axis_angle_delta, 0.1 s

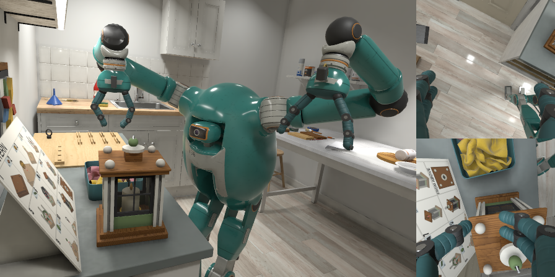R 488 -67 281, 0 1 -100, -82 57 1, 35, tips 0 -27 145, 12 26 146, -12 26 147. L 325 452 338, 30 0 -95, 0 -100 0, 126, tips 0 75 145, 12 -74 147, -12 -74 147. Base. Camera 955 643 451, -77 -59 -23, -62 77 10

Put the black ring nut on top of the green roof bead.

right position: -0.8 -5.4 -1.6; rotation: 0.00 0.00 1.00 5.5; gripper: 3.5; thumb: 0.0 0.0 0.0; index: 0.0 0.0 0.0; middle: 0.0 -0.1 0.0
left position: 0.0 0.0 0.0; rotation: 0.88 0.35 0.33 0.1
base: 0.0 0.0 0.0
